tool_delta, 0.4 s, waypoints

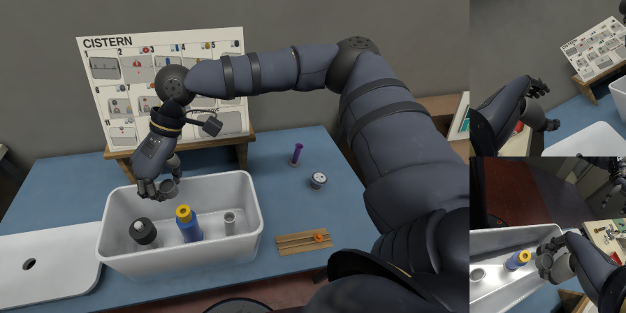R -150 404 257, 4 100 5, -62 6 -78, 30, tips 15 24 124, 24 68 125, 5 69 126, -10 43 56, -22 42 51. L -508 306 97, 12 81 58, 9 57 -82, 65, tips 15 -6 124, 21 -86 126, 4 -87 126, -13 -87 122, -27 -87 110. Base. Head -26 49. Camera 669, 0 76 65, 100 0 0

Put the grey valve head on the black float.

R465582534494500442486t502520494i499490497m500489496r500500500l500500500 L500500499500500500500t500500500m500500500r500500500l500498499 B500500500 E501500
